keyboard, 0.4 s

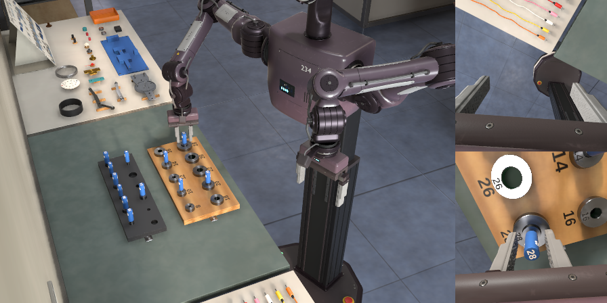R -179 1305 1739, 0 100 0, -99 0 -17, 36. L 214 950 1053, 0 100 0, -70 0 71, 110. Base. Camera 1350, -1 62 79, 100 1 0

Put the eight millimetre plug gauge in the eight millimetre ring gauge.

R> a31 r46 s15
